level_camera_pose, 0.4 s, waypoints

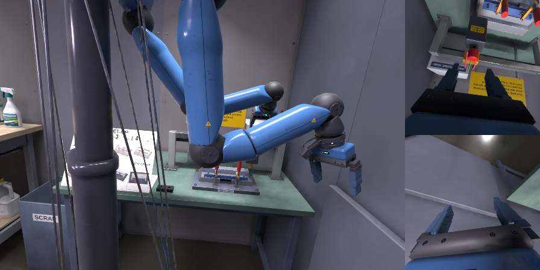R 398 248 539, 35 94 4, -45 14 88, 94. L 282 172 971, 3 71 71, -100 0 4, 60. Base. Camera 528, 2 25 97, 100 -8 0
R600562385535594504455514588094 L571543493503571571400500504060 B500500500

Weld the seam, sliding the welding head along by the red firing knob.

done
